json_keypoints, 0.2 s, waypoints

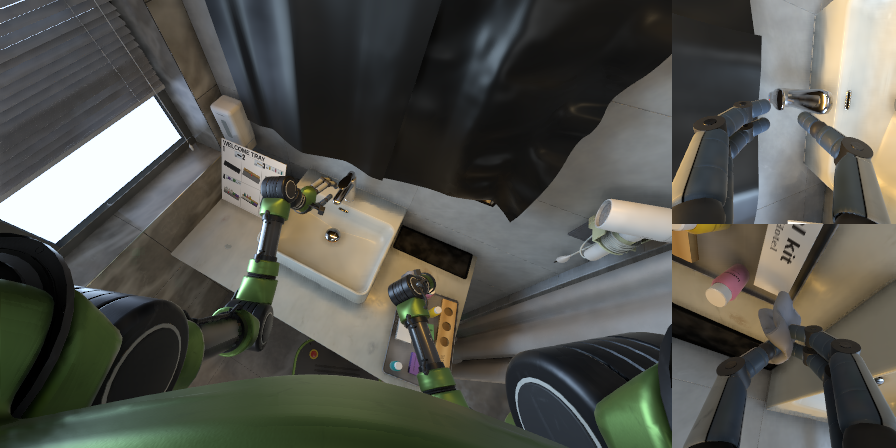R 392 -238 924, 33 -1 -94, -27 96 -11, 0, tips 0 -6 146, 12 11 146, -12 10 147. L 626 76 1116, 67 -62 -41, -37 20 -91, 30, tips 0 24 146, 12 -23 146, -12 -23 146. Base. Camera 98 6 1823, 49 5 -87, 9 -100 0
{"right": {"points": [351.6, -236.5, 1037.4, 394.3, -247.9, 925.4, 389.0, -228.7, 923.2], "thumb": [0.0, -5.6, 145.8], "index": [11.5, 11.4, 145.6], "middle": [-11.5, 9.9, 147.0]}, "left": {"points": [545.8, 149.7, 1164.6, 617.3, 80.7, 1092.9, 635.5, 70.5, 1138.2], "thumb": [0.0, 24.1, 145.6], "index": [11.5, -22.8, 146.4], "middle": [-11.5, -22.8, 146.4]}, "base": [0.0, 0.0, 0.000]}

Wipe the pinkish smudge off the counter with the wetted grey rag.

{"right": {"points": [299.6, -189.8, 1033.9, 337.2, -198.5, 919.9, 328.8, -180.5, 917.5], "thumb": [0.0, 23.1, 127.5], "index": [11.5, -8.3, 136.3], "middle": [-11.5, -13.6, 135.5]}, "left": {"points": [545.9, 149.6, 1164.7, 617.4, 80.6, 1093.0, 635.6, 70.4, 1138.1], "thumb": [0.0, 23.8, 145.8], "index": [11.5, -23.1, 146.5], "middle": [-11.5, -23.1, 146.5]}, "base": [0.1, 0.0, 0.000]}
